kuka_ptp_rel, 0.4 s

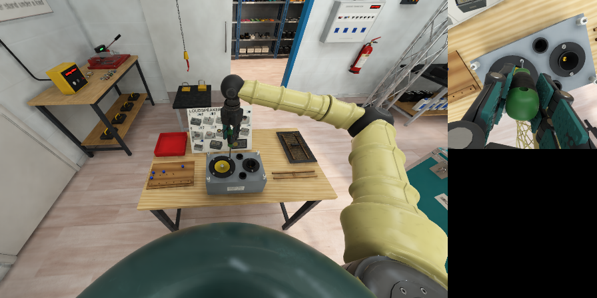R joints 86 41 101 116 -89 -99 116, 640 -85 315, -1 -1 -100, -65 -76 1, 31. Torso joints 769. Base. Head -5 48. Camera 128 -7 796, 67 -6 -74, -9 -100 0

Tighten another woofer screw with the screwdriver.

PTP_REL {A1 -0.31, A2 -0.22, A3 -0.17, A4 -0.16, A5 -0.58, A6 0.19, A7 -44.94}
GRIP(0.0)
SET_torso({t1 4.7})
